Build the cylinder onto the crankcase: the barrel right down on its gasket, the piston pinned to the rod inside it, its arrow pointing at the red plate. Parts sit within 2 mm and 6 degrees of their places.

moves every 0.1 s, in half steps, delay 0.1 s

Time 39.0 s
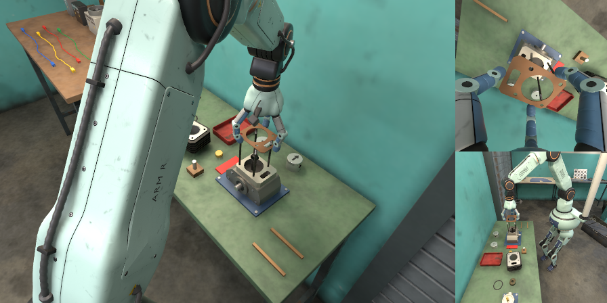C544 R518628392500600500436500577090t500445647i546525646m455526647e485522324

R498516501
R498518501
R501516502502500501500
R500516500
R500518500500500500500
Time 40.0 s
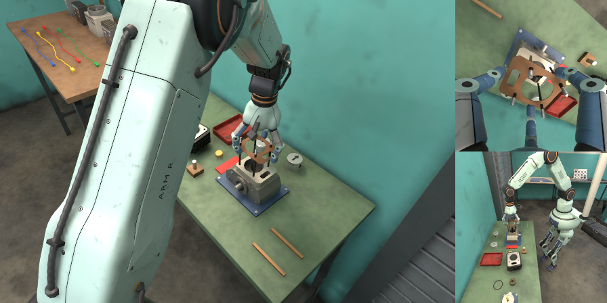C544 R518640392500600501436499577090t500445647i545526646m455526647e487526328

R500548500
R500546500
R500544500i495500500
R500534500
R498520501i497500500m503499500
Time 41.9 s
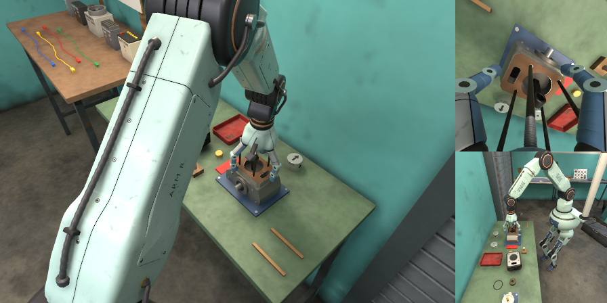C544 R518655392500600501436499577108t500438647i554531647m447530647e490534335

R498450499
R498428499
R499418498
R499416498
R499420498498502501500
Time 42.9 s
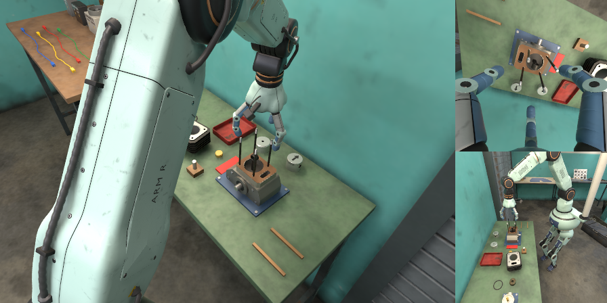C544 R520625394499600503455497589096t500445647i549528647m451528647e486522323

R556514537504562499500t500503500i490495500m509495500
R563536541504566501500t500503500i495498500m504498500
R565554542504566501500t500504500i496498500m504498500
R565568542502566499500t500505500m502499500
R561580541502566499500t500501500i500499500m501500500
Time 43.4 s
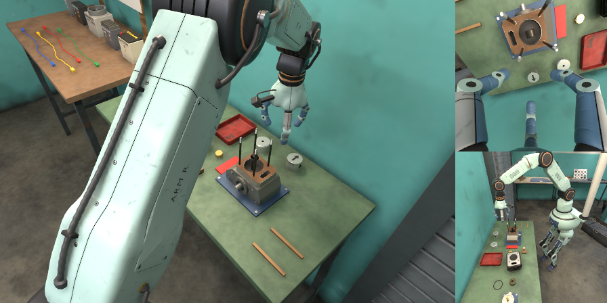C544 R534630402502600506509494599075t500453647i538522647m462522647e495533332

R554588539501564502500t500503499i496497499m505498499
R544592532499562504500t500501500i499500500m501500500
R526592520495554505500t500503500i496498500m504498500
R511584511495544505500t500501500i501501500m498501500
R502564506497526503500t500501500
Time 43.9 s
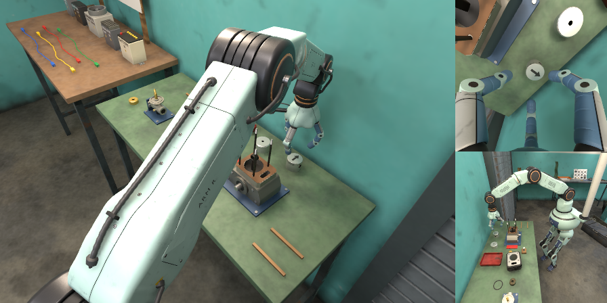C544 R549653412501600502565497576067t500457646i535520646m465521647e506558344

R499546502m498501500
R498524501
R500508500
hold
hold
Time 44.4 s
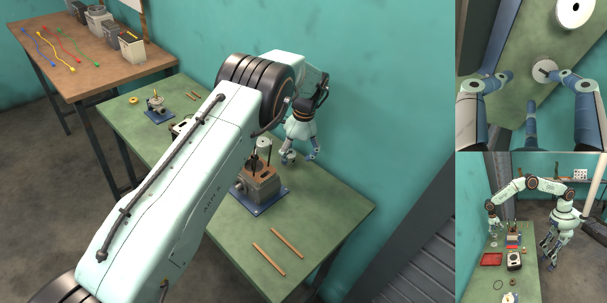C544 R549666413499600500576501565068t500458646i536521646m464521647e507567347

hold
R492500515
R484498531500502500500
R478500539
R478500539499502498500
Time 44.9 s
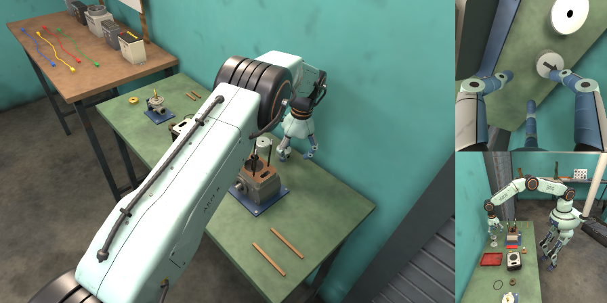C544 R548665416499600500576500564068t500458646i536521646m464521647e506569348

R482502534
R485504529502502499500
R490502517
R496500507
hold
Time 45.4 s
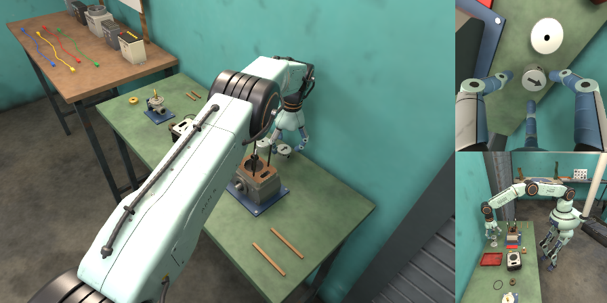C544 R543666425500600500577500563068t500458646i536521646m464521647e504576352

hold
hold
R501510498t500502500i497498500m503498500
R501518498t500503500i496498500m504497500
R501522498t500502500i498499500m502498500
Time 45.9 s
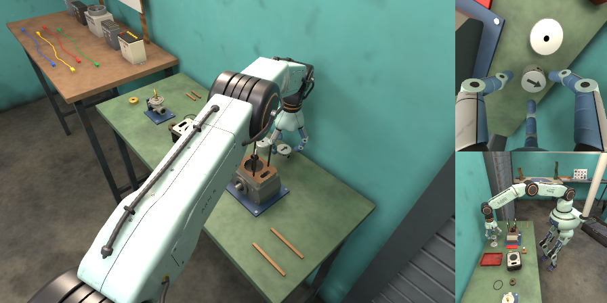C544 R543667425500600500577500563065t500459646i535520646m465520647e504577352

R501524498m499500500
R501522498i501500500m499501500
R502516499
R500510500
hold
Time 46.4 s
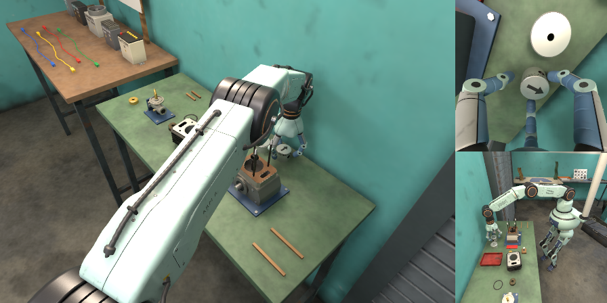C544 R544673424500600500577500563063t500461646i534519646m466520647e504580352

R498502501
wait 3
Rt500504500i496498500m504497500
hold
Rt500505500i496498500m504497500
Rt500504500i496498500m504498500
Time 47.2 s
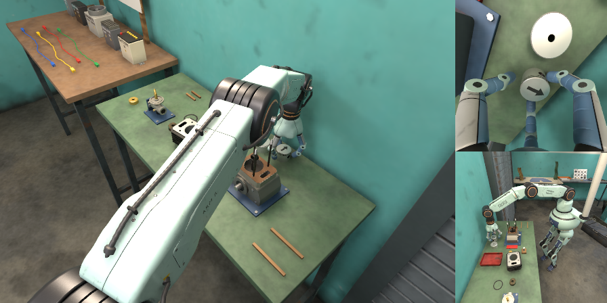C544 R543673424500600500577500563057t500463646i532518646m468518647e504580353

Rt500504500i500501500m504498500
Rt500504500i501501500m504498500
Rt500504500m500501500
Rt500504500m499501500
Rt500504500m499501500
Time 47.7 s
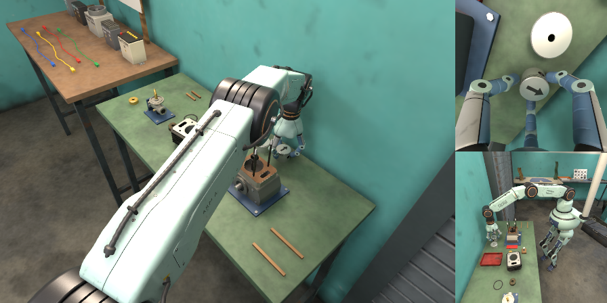C544 R543673424500600500577500563050t500470646i532518647m472516647e504580353

Rt500504500
Rt500504500
Rt500499500m501499500
Rt500505498i492495498m509495497
Rt500511496i484490495m517490494
Rt500516494i479488492m521488491
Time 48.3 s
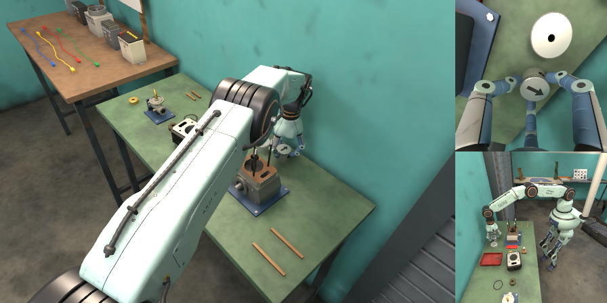C544 R543673424500600500577500563045t500475646i530517646m473515646e504580353

Ri479489492
Rt500514494
hold
Rm520490491
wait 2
R499486498
R499470498500498500500
R499450496501486498500
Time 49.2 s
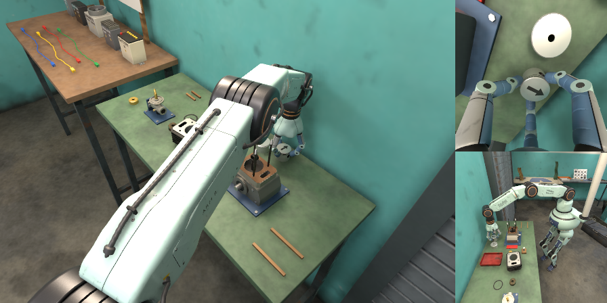C544 R543671424500600500577500563043t500477646i530517646m474514646e504579352

R495434495502472493500
R489414489502460493500
R484400479501454496500
R478398471499450498500
R472402464500450500500
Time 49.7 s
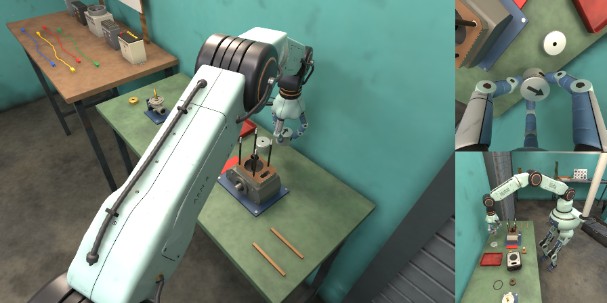C544 R541652422504600503557495582043t500477646i530517646m474514646e500560348

R468408457498450501500
R462412452498448501500m520491492
R456418446497444503500
R453426440497440503500
R451442443497440503500
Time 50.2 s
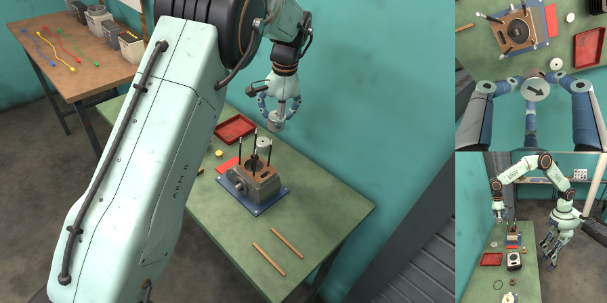C544 R530626408502600504504495600042t500477646i530517646m474515646e492534334

R453460449495440504500
R459480455492442502500
R467496461494444502500
R476512471494446502500
R485524483496452499500
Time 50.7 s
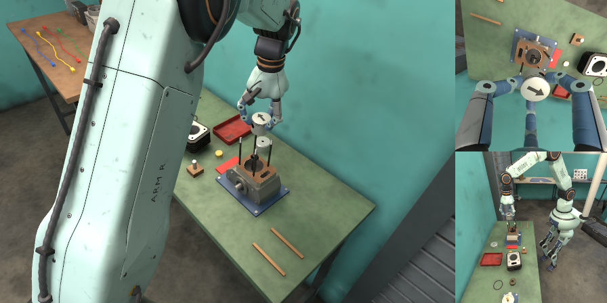C544 R519619395499600501450499587042t500477646i530517646m474514646e485522323

R494534491498468499500
R498542499498486501500i478490491m521492491
R498548501
R498548501
R498546499
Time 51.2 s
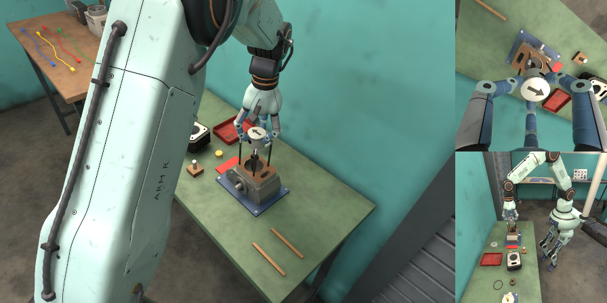C544 R517630393499600499434501575042t500477646i530517646m474515646e486524326

R500540500
R500524500
R500508500
R500502500502500499500
hold
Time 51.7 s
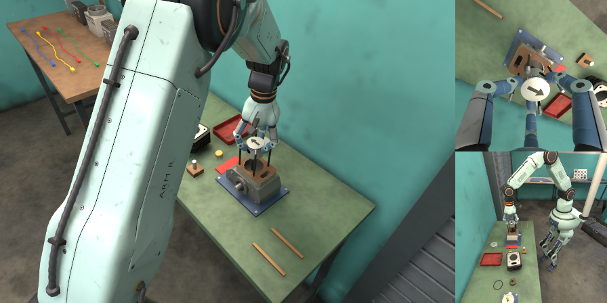C544 R517637393499600499434500575042t500477646i530517646m474515646e487526329

hold
hold
R502502501
R504508501502498501500
R502510501
R501510502
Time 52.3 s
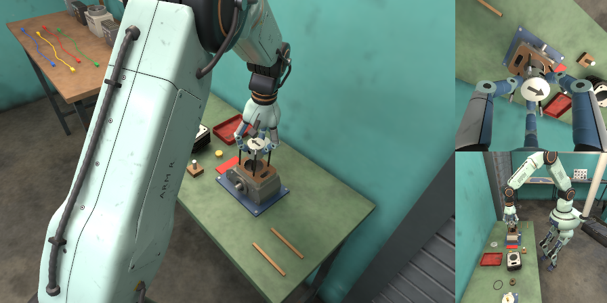C544 R518639394499600500434499575042t500477646i530517646m474515646e487527329

R499510502
R499510502
R501512502
R500510500
R500510500
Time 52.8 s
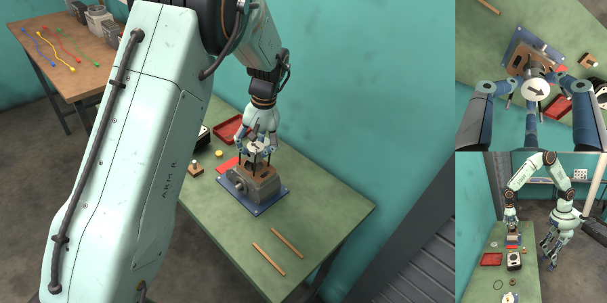C544 R518642394499600500434499575042t500477645i530517646m474515646e488528330

R500512500
R500514500t500512495m521493492
R500512500
R500510500
R500510500
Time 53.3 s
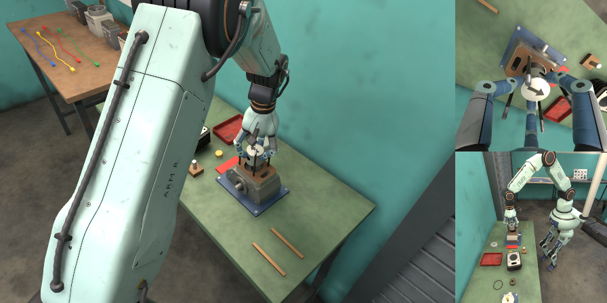C544 R518645394499600500434499575042t500477645i530517646m474515646e488529331

R500510500
R500510500t500510495i481492493m518493493
R500506500t500504499i492496498m508497498
Rt500499500i501500500m499500500
Rt500497500i502501500m498501500
